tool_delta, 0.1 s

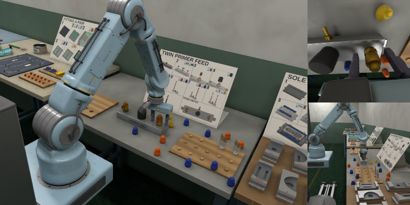R 43 606 973, 0 100 0, 91 0 -41, 55. Base. Camera 662, 3 47 88, 100 -7 0

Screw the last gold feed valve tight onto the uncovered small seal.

R496500500500500481500 B500500500
